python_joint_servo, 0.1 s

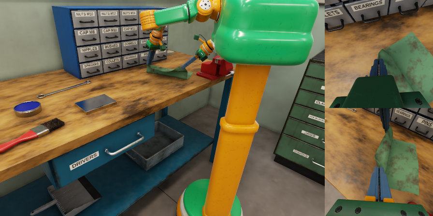R joints 39 -4 -80 95 -151 59 13, 269 217 959, 17 69 -70, 97 -23 1, 2. L joints -30 77 16 112 54 -69 61, 333 411 958, 31 23 -92, 61 -79 0, 2. Torso joints 898. Camera -830 361 1293, 88 -3 -48, -1 -100 4
right.servo_j([0.677, -0.078, -1.397, 1.656, -2.639, 1.030, 0.222])
right.gripper.move(0.002)
left.servo_j([-0.530, 1.342, 0.284, 1.958, 0.937, -1.203, 1.071])
left.gripper.move(0.002)
torso.move(0.898)

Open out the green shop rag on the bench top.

right.servo_j([0.632, -0.105, -1.451, 1.605, -2.679, 0.988, 0.211])
right.gripper.move(0.001)
left.servo_j([-0.644, 1.222, 0.388, 1.950, 0.888, -1.197, 0.985])
